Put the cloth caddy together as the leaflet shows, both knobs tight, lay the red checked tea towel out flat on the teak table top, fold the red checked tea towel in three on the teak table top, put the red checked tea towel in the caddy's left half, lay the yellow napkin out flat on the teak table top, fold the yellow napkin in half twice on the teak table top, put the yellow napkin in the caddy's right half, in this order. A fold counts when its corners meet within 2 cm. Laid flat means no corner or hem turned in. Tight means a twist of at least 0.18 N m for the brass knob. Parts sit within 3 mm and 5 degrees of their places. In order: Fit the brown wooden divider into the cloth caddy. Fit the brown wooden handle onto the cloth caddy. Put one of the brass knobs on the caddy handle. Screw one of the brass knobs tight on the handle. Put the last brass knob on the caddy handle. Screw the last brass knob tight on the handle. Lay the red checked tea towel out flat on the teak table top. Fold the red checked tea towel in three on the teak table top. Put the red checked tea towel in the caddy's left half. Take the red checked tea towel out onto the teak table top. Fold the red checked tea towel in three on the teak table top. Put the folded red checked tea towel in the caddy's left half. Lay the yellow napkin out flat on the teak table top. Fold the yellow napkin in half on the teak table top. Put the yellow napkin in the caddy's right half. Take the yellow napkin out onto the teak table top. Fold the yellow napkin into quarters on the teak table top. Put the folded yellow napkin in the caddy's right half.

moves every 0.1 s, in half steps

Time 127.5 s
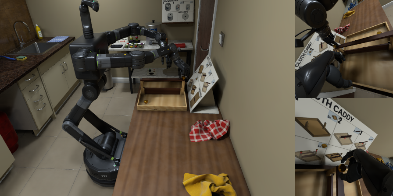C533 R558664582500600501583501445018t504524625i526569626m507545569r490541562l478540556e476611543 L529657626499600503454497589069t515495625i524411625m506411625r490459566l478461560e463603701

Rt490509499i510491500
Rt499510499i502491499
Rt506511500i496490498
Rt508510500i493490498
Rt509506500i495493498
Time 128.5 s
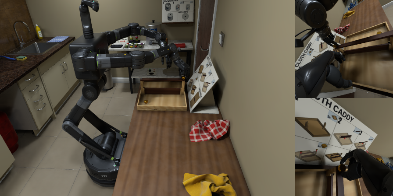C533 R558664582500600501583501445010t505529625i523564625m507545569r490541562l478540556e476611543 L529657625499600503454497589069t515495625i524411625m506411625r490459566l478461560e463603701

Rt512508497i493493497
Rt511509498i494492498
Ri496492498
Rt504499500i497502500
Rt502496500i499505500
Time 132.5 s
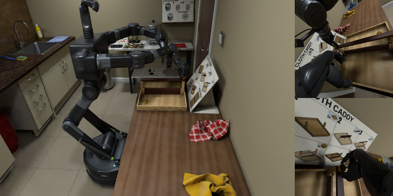C533 R558665582500600501583501445012t508528625i521565625m507545569r490541562l478540556e476612543 L529657625499600503454497589069t515495625i524411625m506411625r490459566l478461560e463603701

Rt510509498i494492498
hold
Rt503499500i498503500
Rt502496500i500506500
Rt500496500i502505500
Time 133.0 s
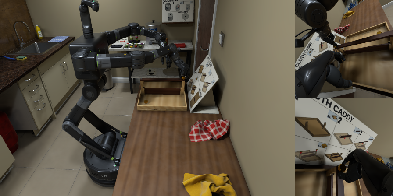C533 R558664582500600501583501445018t514524625i515570625m507545569r490541562l478540556e476612543 L529657626499600503454497589069t515495625i524411625m506411625r490459566l478461560e463603701

Rt494498500i507502500
Rt487503500i513497500
Rt484507500i515493500
Rt488509499i510492500
Rt496509499i503492499
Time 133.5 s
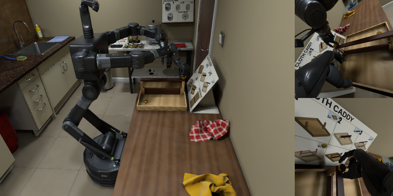C533 R558664582500600501583501445010t497530625i532564626m507545569r490541562l478540556e476612543 L529657626499600503454497589069t515495625i524411625m506411625r490459566l478461560e463603701

Rt504510500i496490499
Rt508511500i494490498
Rt509506500i495493498
Rt509506500i495494498
Rt510505499i495494497
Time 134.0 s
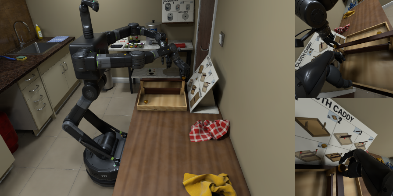C533 R558664582500600501583501445005t500533625i529561626m507545569r490541562l478540556e476612543 L529657626499600503454497589069t515495625i524411625m506411625r490459566l478461560e463603701

Rt510505499i494494497
Rt511505498i493494497
Rt512506498i493494497
Rt512507498i493493498
Rt511509498i494492498
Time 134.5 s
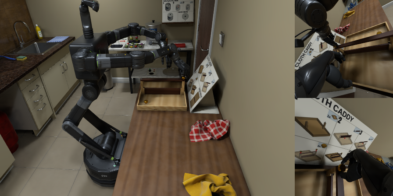C533 R558665582500600501583501445013t510528625i519566625m507545569r490541562l478540556e476612543 L529657625499600503454497589069t515495625i524411625m506411625r490459566l478461560e463603701

hold
Rt504499500i497502500
Rt502496500i499504500
Rt501495500i499505500
Rt497497500i504503500
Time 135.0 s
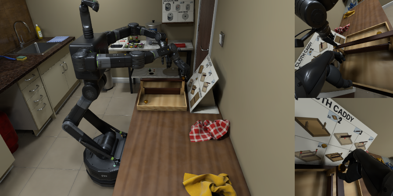C533 R558664582500600501583501445020t514523625i515570626m507545569r490541562l478540556e476612543 L529657626499600503454497589069t515495625i524411625m506411625r490459566l478461560e463603701

Rt489501500i510500500
Rt484506500i515495500
Rt485509499i514492500
Rt493509499i507492499
Rt502510500i499491499
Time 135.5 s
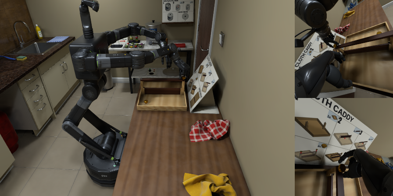C533 R558664582500600501583501445007t497531625i532563625m507545569r490541562l478540556e476612543 L529657626499600503454497589069t515495625i524411625m506411625r490459566l478461560e463603701

Rt508511500i494490498
Rt510507500i494492498
hold
Rt509505500i495494498
Rt510505499i494494497
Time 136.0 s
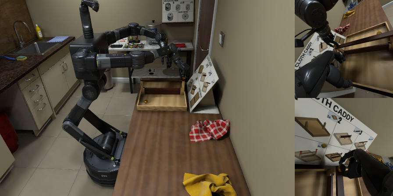C533 R558664582500600501583501445006t501533625i528561626m507545569r490541562l478540556e476612543 L529657625499600503454497589069t515495625i524411625m506411625r490459566l478461560e463603701

Rt511505499i493495497
Rt512506498i493494497
Rt512507498i493493498
Rt512508498i494492498
Ri495492498
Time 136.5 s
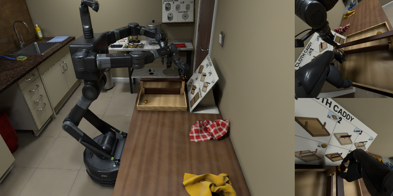C533 R558664582500600501583501445013t511527625i517566626m507545569r490541562l478540556e476612543 L529657625499600503454497589069t515495625i524411625m506411625r490459566l478461560e463603701

Rt505499500i496501500
Rt503497500i498503500
Rt502496500i500505500
Rt499497500i502504500
Rt492499500i508501500
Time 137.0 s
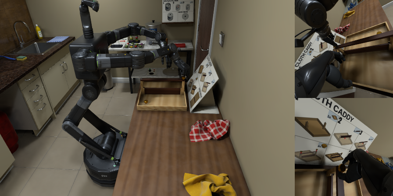C533 R558664582500600501583501445020t514523625i516571626m507545569r490541562l478540556e476612543 L529657626499600503454497589069t515495625i524411625m506411625r490459566l478461560e463603701

Rt486504500i514496500
Rt484508499i515493499
Rt490509499i510492499
Rt498509499i502492499
Rt506510500i496490499
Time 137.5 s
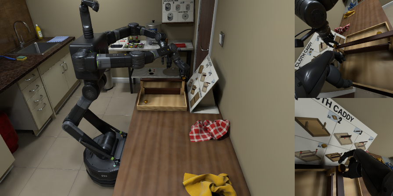C533 R558664582500600501583501445005t498533624i532561625m507545569r490541562l478540556e476612543 L529657626499600503454497589069t515495625i524411625m506411625r490459566l478461560e463603701

Rt508510500i493489498
Rt509506500i495493498
Ri495494498
Rt510505500i495494498
Rt511505499i494495497
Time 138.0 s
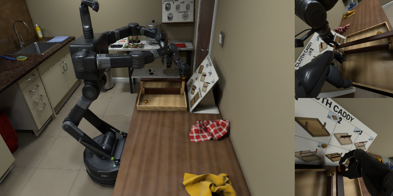C533 R558664582500600501583501445006t501532625i528561626m507545569r490541562l478540556e476612543 L529657626499600503454497589069t515495625i524411625m506411625r490459566l478461560e463603701

Rt512505498i493495497
Rt512506498i492494497
Rt512507498i492493498
Rt511509498i494492498
hold
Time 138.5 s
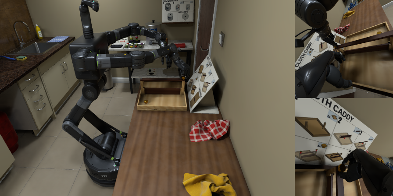C533 R558664582500600501583501445013t512527625i516566626m507545569r490541562l478540556e476612543 L529657625499600503454497589069t515495625i524411625m506411625r490459566l478461560e463603701

Rt504499500i498502500
Rt502496500i499505500
Rt500496500i500505500
Rt495498500i505503500
Rt488502500i511498500
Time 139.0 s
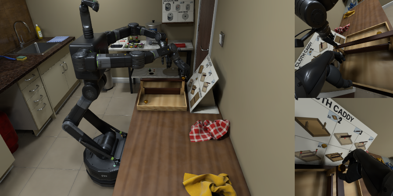C533 R558664582500600501583501445020t511523625i518571626m507545569r490541562l478540556e476612543 L529657626499600503454497589069t515495625i524411625m506411625r490459566l478461560e463603701

Rt484506500i515494500
Rt487508499i513492500
Rt495509499i505492499
Rt504510500i498490499
Rt508511500i494489498
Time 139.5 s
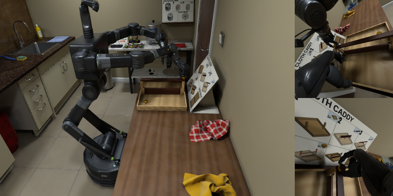C533 R558664582500600501583501445004t499534625i531560625m507545569r490541562l478540556e476612543 L529657626499600503454497589069t515495625i524411625m506411625r490459566l478461560e463603701

Rt509507500i495492498
Rt509506500i495494498
Rt509505500i494494498
Rt510505499i494495497
Rt511505498i493495497
